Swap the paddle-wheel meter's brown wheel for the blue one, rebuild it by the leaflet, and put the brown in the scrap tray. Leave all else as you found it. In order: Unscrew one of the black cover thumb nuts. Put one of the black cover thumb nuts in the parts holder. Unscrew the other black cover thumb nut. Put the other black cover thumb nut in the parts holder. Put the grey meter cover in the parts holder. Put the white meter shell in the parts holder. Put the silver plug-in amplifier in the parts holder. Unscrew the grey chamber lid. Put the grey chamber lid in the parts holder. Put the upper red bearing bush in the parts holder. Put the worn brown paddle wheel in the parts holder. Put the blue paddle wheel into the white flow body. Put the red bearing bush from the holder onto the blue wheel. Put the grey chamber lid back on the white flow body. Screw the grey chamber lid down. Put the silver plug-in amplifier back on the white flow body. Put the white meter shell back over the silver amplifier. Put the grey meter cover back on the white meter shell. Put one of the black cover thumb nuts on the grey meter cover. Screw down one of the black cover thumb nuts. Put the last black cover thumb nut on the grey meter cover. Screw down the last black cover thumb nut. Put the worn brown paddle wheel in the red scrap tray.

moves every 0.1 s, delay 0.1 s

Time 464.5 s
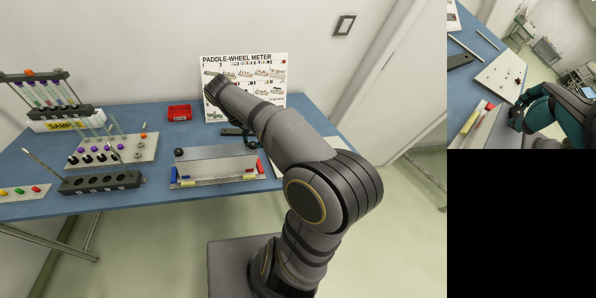C547 R524598346500600500599500488023t513522605i520557605m506557606e533548277 E493547

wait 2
Rt502515496i499492498m499492497
Rt502517495i499491498m499491497
Rt502518494m500490496
Rt502514496i499493498m500493497
Rt501505499i499498499m500498499
Rt500499500i500501500m500501500
Rt500499500i500502500m500502500
Rt500498500i500502500m500502500
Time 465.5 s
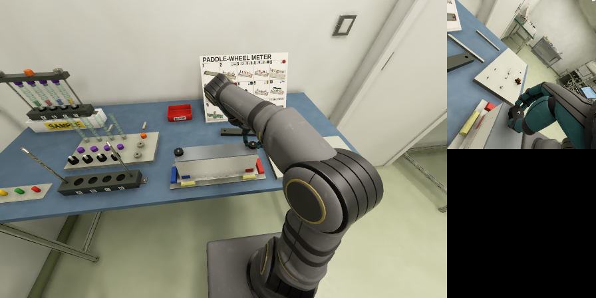C547 R524598346500600500599500488025t512520605i520558605m505558606e533548277 E493547

Rt501498500i500503500m500502500
Rt501494500i500505500m500505500
Rt501495500i500504500
Rt500497500
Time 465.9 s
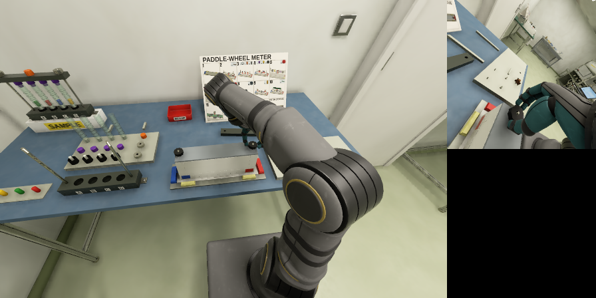C547 R524598346500600500599500488032t513517605i520562605m505562606e533548277 E493547

hold
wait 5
R500501500
hold
hold
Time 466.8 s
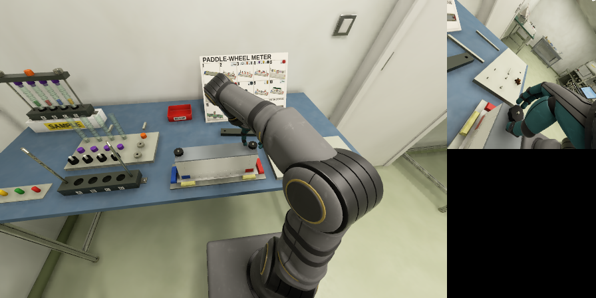C547 R524598346500600500599500488036t513515605i520563605m505564606e533548277 E493547

R501500501
hold
R501499501500498500500
R501499501500489500500
R501499500500478500500
R501500500500462501500
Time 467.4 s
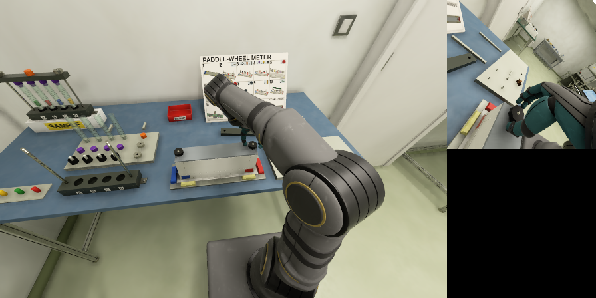C547 R524598346500600500600500498036t513515605i520563605m505564606e532548274 E493547

R500500500500451501500
R501500500500443500500
R501499500500440500500
R501499500501439500500
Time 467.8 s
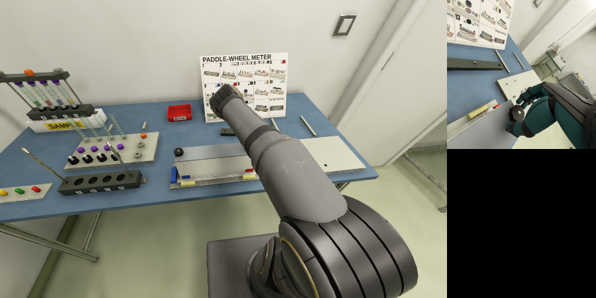C547 R524598346500600499583501556036t513515605i520563605m505564606e526548255 E493547

R501498500501440500500
R501499501501440500500
R501499501500441500500t500504500i500498500m500496500
R501500501500446500500t500506500i500495500m500494500
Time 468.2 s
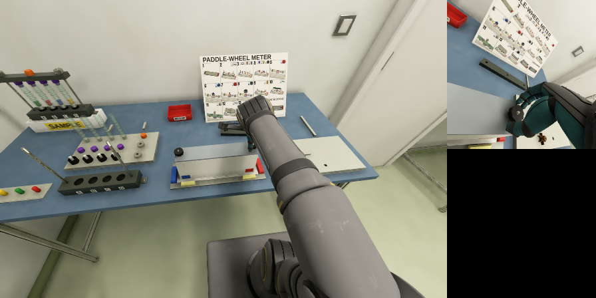C547 R524598346500600500526500597035t513515605i520563605m505563606e532551243 E493547

R501500501500455500500t500506500
R501500501500471500500t500505500i500495500m500494500
R500500501500488500500t500502500i500495500m500494500
R501500501500506500500t500500499m500499499
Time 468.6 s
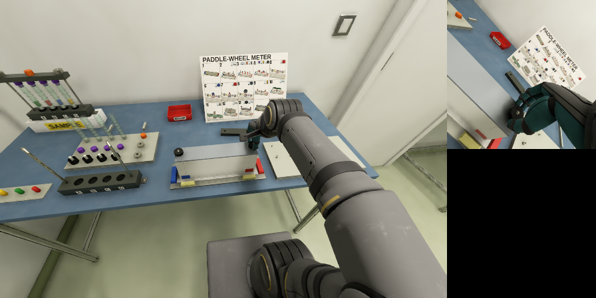C547 R524598346500600500485500599025t514519605i520557605m505557606e539551243 E493547

R500500501500522500500t499503499i499500500m500498499
R500500500500538500500t500510498i499498499m500495498
R500500500500550500500t501517496i499494498m500491497
R501500501500557500500t503521494i499491497m500489496
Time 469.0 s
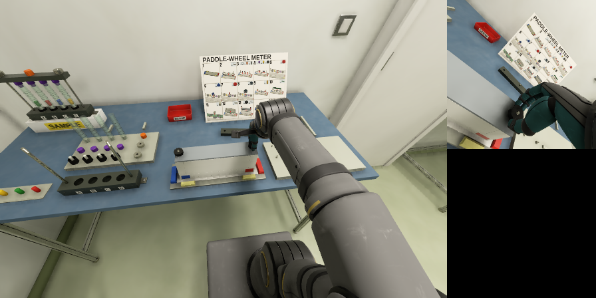C547 R524598346500600500521500598023t512521604i520557605m505557606e532551243 E493547

R501500501500560500500
R501500501500560500500t503518495
R500500501500560500500
R500500501500560500500
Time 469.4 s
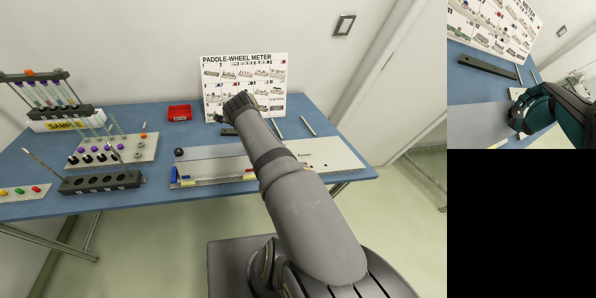C547 R524598346500600499579501561022t513522604i520556605m505557605e526549253 E493547

R500500501500560500500t502519494
R500500501500554500500
R501500501500545500500
R501500501500529499500
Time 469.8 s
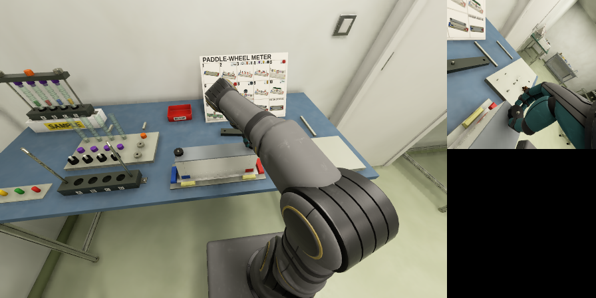C547 R524598346500600500600500495022t512522604i520556605m505557605e532548273 E493547

hold
hold
hold
Rt504513497i499494499m499492497
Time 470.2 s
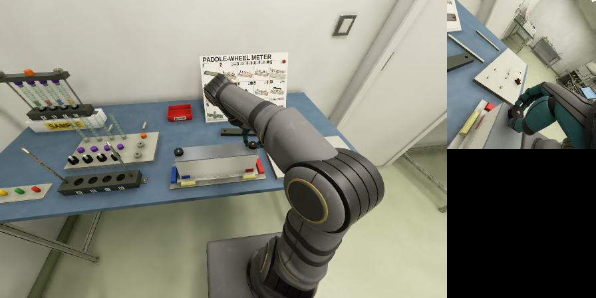C547 R524598346501600500599499488022t512522604i520556605m505557605e534548277 E493547

Rt503510498i499496499m500494498
Rt501503500i500499500m500498500
Rt499500500i500501500m501501500
Rt499499500m500501500
Rt499499500i500502500m500502500
Rt500498500i500502500m500503500
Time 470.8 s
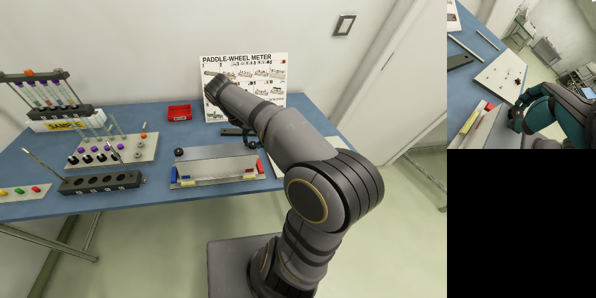C547 R524598346500600500599500488026t512519605i520558605m505558606e534548277 E493547

Rt500495500i500505500m500506500
hold
hold
Rt500499499
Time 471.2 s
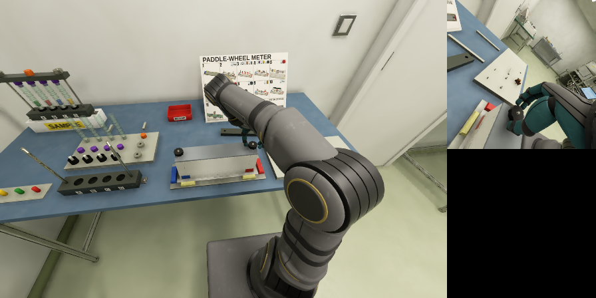C547 R524598346500600500599500488035t512515605i520562605m505563606e534548277 E493547

hold
Ri500501500
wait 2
R500500501500490501500
R500500501500478501500
R500499500500461500500
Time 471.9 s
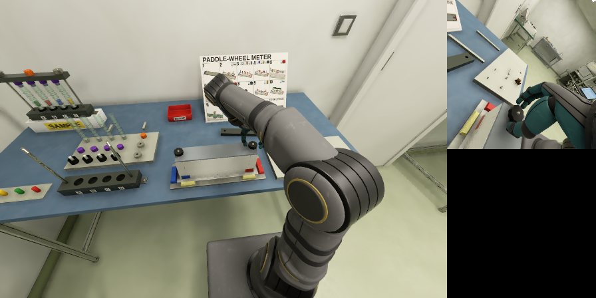C547 R524598346500600500600500498036t512515604i520564605m505564606e533548274 E493547

R501499500500450500500
R501499500500443500500e480504435
R501499500500440500500
R500499500501440500500
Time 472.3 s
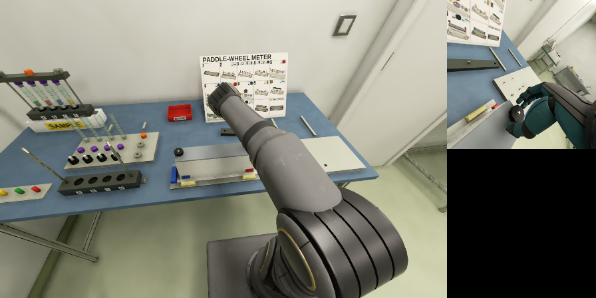C547 R524598347500600499587500549036t512515604i520564605m505564606e526548255 E493547

R501499500501439500500
R501499500501440501500
R501499501500441501500t500502500i500498500m500496499
R501499501500447500500t500504500i500495500m500494499
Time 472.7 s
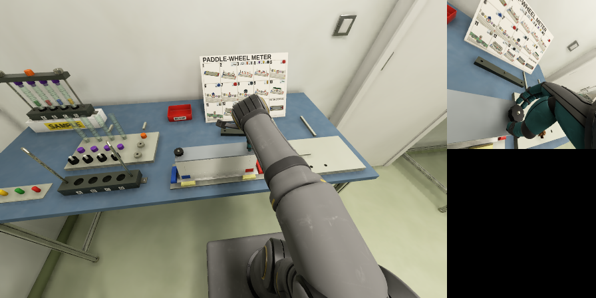C547 R524598346500600500534500594036t512515604i520564605m505564606e531551243 E493547

R501500502500455500500
R501501501500471500500t500504500i500496500m500495500
R501501501500487500500i500496500m500496500
R501500501500506500500t500498500i500496500m500496500
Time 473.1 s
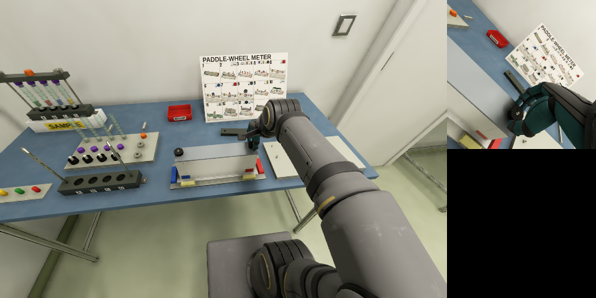C547 R524598346500600500486500599027t512518604i520559605m505558605e538551243 E493547

R500500501500521500500i500496500m500501500
R500500500500538500500t501503500i499499500m500499500
R500500500500550500500t501511498i499496499m500495498
R501500500500558499500t502517496i498494498m500491497
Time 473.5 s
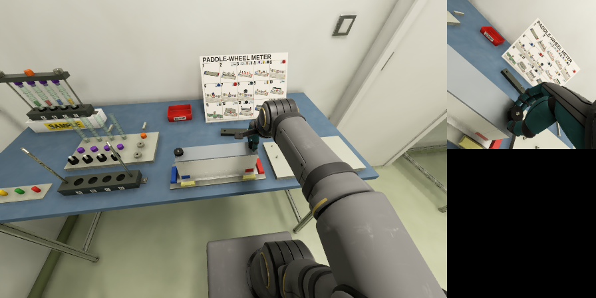C547 R524598346499600500513500599026t513518604i520556605m505558606e532551243 E493547

R501500501500560499500t502517495i499492497m500490496
R501500501500560500500t501516496
R501500501500560500500t501516496i499490498m499489497
R501500501500560500500i498491498
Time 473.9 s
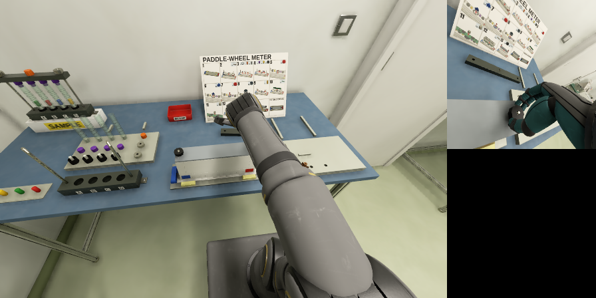C547 R524598346500600500574500568022t513521604i521556605m506557605e525549253 E493547

R501500501500560500500
R501500500501554500500t502517495m500490496
R500500500501545500500
R500500500500529500500
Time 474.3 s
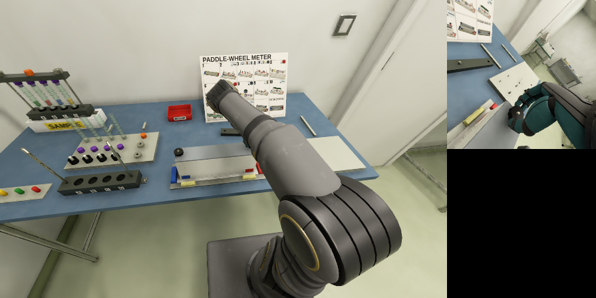C547 R524598346500600500600500507022t513521604i520555605m505556606e532548272 E493547

Rt501514497i499493498m500492497
Rt501512497i499494498
Rm500493497
R500500500500500500500m500492497
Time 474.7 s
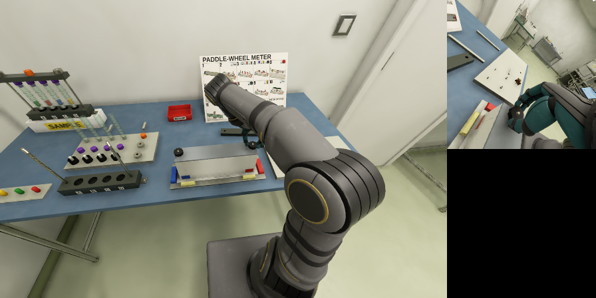C547 R524598346500600500599500488023t512521604i520556605m506557605e534548277 E493547

Rt501510498i499495499m500494498
Rt500503500i500498500m500498500
Rt500499500i500501500m500501500
Rt500499500i500501500
Rt500498500i500502500m500502500
Rt500498500i500502500m500502500
Rt500495500i500506500m500506500
Rt500496500
hold
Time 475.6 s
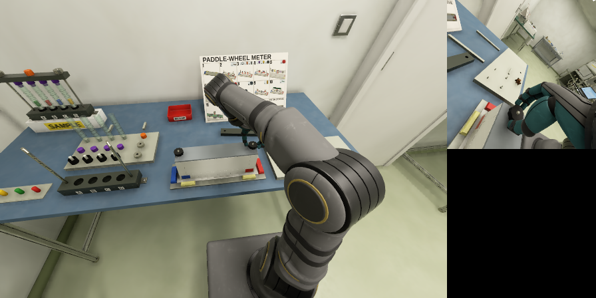C547 R524598346500600500599500488034t512516604i521562605m506563606e534548277 E493547

Rt500499500m500501499
hold
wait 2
R501500501500490500500
R500500501500478500500
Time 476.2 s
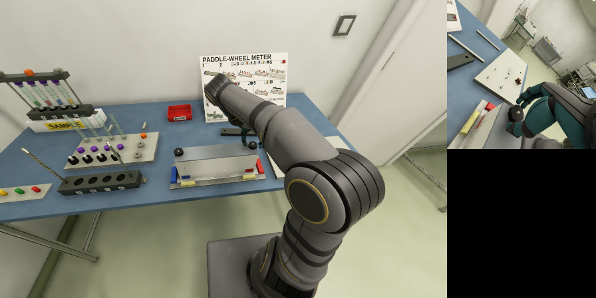C547 R524598346500600500600500493036t512515604i521564605m506564605e534548276 E493547

R500500500500461500500
R500499500500450500500
R501499500500443500500
R501499500500440500500
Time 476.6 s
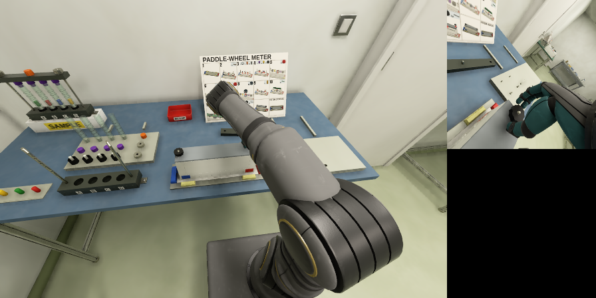C547 R524598346500600500591500541036t512515604i521564605m506564605e526548259 E493547

R501499500500439500500
R501499501501439500500
R501499501501440501500
R501499501500441501500t501503500i499497500m500498500
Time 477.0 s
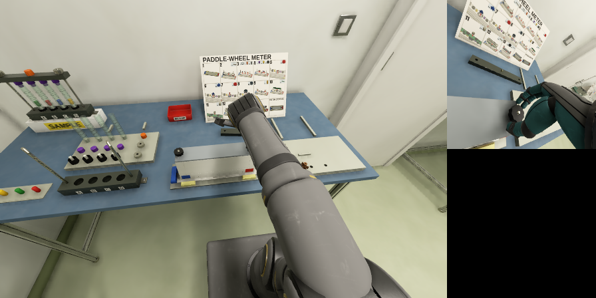C547 R524598346500600500542500591036t512515604i521564605m506564605e528551244 E493547

R501499501500447500500t501505500i499495500m500496500
R501500501500455500500i500495500m500496500
R501501501500471500500t500504500i500495500m500496500
R501500501500487500500t500504500i500495500m500496500
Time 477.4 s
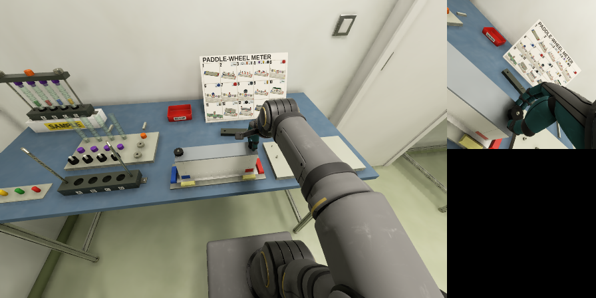C547 R524598346500600500486500599027t513519604i520558605m506559605e537551243 E493547

R501500501500506500500t500499500i500495500m500496500
R501500501500522500500i500499500m500496500
R501500501500538500500t499501500i500498500m499500500
R501500500500550500500t500509499i499495499m499497499
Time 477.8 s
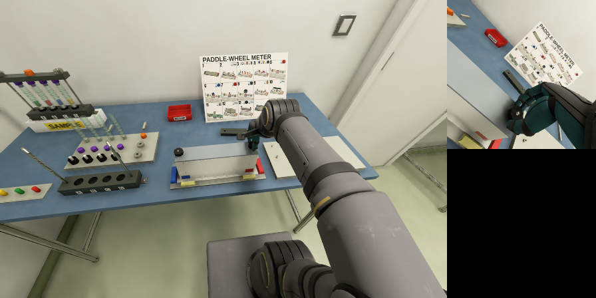C547 R524598346499600500506500600026t513518604i520556606m506557605e534551242 E493547

R500500500500557499500t501516497i499492498m499494498
R500500501500560499500t502520495i498489497m500491497
R501500501500561500500t502518495
R501500501500561500500t502518494i498487496m500490496
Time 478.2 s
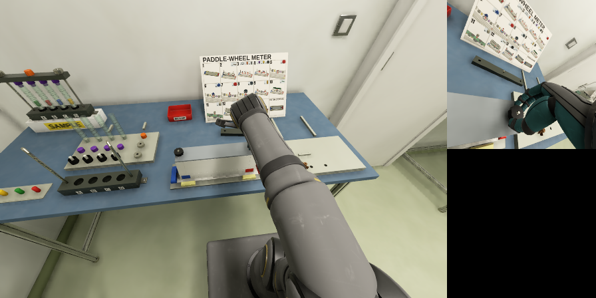C547 R524598346500600499567500574022t512521604i520556606m505557605e525550249 E493547

R501500501501560500500t503519494
R501500501501559500500m500491497
R501500501501553500500
R500500501500545500500
